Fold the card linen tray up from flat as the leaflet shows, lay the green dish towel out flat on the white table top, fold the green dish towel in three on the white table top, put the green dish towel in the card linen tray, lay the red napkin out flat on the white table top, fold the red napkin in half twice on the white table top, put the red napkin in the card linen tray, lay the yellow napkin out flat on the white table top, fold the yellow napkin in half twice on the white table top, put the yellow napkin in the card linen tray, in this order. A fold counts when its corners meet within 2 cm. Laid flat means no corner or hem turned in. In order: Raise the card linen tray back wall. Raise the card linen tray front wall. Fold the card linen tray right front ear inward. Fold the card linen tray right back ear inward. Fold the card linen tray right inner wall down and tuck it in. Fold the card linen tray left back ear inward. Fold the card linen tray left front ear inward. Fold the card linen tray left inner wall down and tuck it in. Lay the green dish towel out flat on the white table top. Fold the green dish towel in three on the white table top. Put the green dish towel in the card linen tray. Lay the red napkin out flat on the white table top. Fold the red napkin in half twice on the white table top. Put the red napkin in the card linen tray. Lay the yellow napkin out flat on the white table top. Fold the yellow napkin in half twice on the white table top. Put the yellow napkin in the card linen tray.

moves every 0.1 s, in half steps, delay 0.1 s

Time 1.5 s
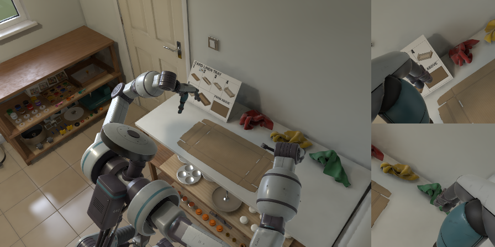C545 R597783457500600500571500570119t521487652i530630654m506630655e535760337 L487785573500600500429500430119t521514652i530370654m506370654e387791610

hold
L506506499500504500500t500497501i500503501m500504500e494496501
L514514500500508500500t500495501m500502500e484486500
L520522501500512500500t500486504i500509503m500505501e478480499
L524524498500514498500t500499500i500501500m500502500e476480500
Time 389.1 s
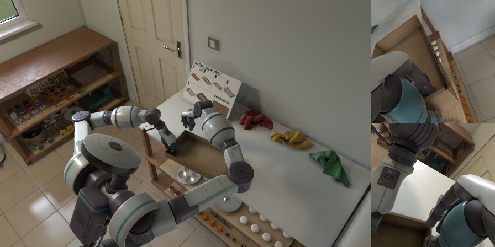C545 R487830573499600500439499580016t521540653i530576655m506576654e542790450 L453867562500600500417500556005t521456652i530431654m506429654e322821585

R587480458500526500500t501498500i500502500m500502500e528484429 L486500553
R594482451500528500500t501495500i500504500m500504500e527486423 L484498557500502500500
R597486447498528500500t500498500i500502500m500502500e524488421 L482498557500504500500t502488496m500505498
R601482444500528500500t500495500i500505500m500505500e522486418 L481498562
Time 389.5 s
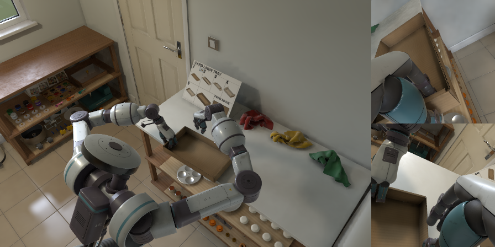C545 R505826564499600500456499590025t522535653i530580655m506580654e548787435 L450867573500600500419500558005t521456653i530432655m506429655e319821584

R599486444500528500500t500498500i500502500m500502500e518490420 L477502564500504502500
R597490445498530500500t500495500i500504500m500504500e515492423 L474500567500504502500
R591492446498530500500t500498500i500502500m500502500e511492427 L472498569500504502500
R583496449500530498500t500495500i500505500m500505500e508492434 L466498572500504500500
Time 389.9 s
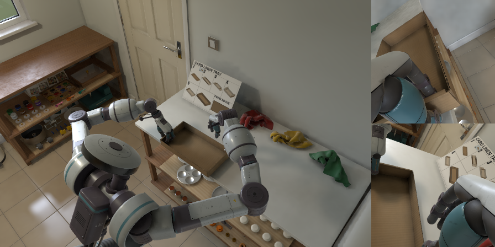C545 R525824552499600500476499597032t521531653i530584655m506584654e552785418 L445867586500600500420500561005t521456653i530432654m505429654e318819584

R578494452500530498500t500498500i500502500m500502500e505492441 L462500572500504500500
R576492454500532498500t500495500i500504500m500504500e503492443 L461500573502504502500
R576494454500532500500t500498500i500501500m500501500e502492447 L460502571
R574498456498530500500t500495500i500505500m500505500e501492451 L460502571500504502500
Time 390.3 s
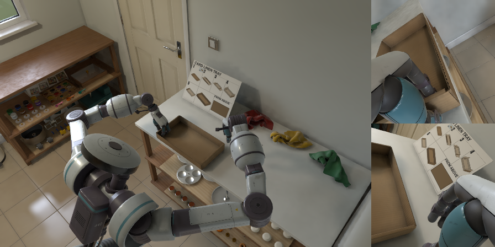C545 R541822542500600501498499600040t521527653i530588655m506588654e553783405 L437867601500600500422500563005t521456653i530432654m505430654e315817583

R573492459500530500500t500498500i500502500m500502500 L461498575
R570494457500530498500t500496501i500505500m500505500 L459500573500504500500
R568498455500530498500t500499501i500501500m500501500 L456500569
R564496458500528500500t500496500i500504500m500504500 L456498567502502502500
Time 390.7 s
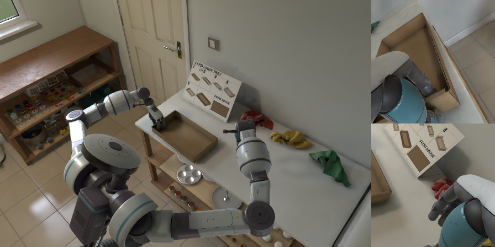C545 R556821533499600501520500598049t521524653i530593655m506593655e553783395 L429867616501600499424501565005t521456653i530432654m505430654e315817583

R563496460498526500500t501499500i500501500m500501500e497492466 L457500565502502502500
R561496462498524498500t501496500i500504500m500504500 L459500561502504502500
R559496465500524498500t500499500i500501500m500501500 L460500557500504502500
R555500463500524500500t500496500i500504500m500504500 L461502550
